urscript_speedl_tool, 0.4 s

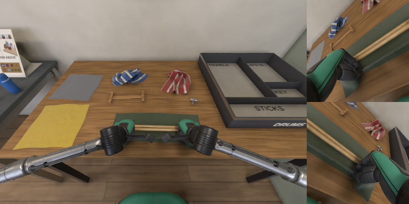R 124 509 251, 0 100 0, 0 0 100, 0, tips 15 41 125, 22 51 126, 4 47 125, -13 47 122, -28 49 109. L -97 510 251, 0 100 0, 0 0 -100, 0, tips 15 -41 125, 21 -53 126, 4 -48 126, -13 -47 122, -28 -49 109. Base. Head 0 43. Camera 534, 0 74 67, 100 0 0

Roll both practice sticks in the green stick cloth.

speedl(in_tool([0.000, -0.010, -0.026, 0.00, 0.00, 0.00]), a=5) # right
rq_move(167) # right
set_thumb([-0.007, -0.094, 0.021]) # right
set_index([0.002, 0.080, 0.012]) # right
set_middle([-0.001, 0.067, 0.009]) # right
set_ring([0.001, 0.042, 0.000]) # right
set_little([0.001, 0.053, 0.001]) # right
speedl(in_tool([-0.001, 0.011, -0.024, 0.00, 0.00, 0.00]), a=5) # left
rq_move(169) # left
set_thumb([-0.004, 0.097, 0.019]) # left
set_index([0.003, -0.075, 0.011]) # left
set_middle([-0.001, -0.063, 0.007]) # left
set_ring([0.001, -0.049, -0.001]) # left
set_little([0.000, -0.053, -0.001]) # left
set_base([0.000, 0.000, 0.000])
set_head([0.00, 0.00])
